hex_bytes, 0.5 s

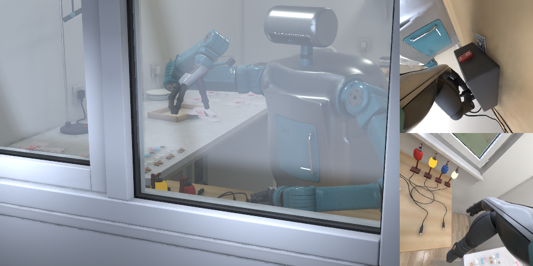R -33 445 2050, 0 100 0, -84 0 -54, 96, tips 15 -12 123, 21 106 124, 4 106 125. L 112 649 1715, -89 34 30, -31 5 -95, 0, tips 17 -35 106, 18 -56 109, 7 -45 63. Camera 703, 0 25 97, 100 1 0

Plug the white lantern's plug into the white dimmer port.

80080080080080080000080080080080080080080080080079B7F77E3800800800FFF7F486E8457EB7A68418007F47F4
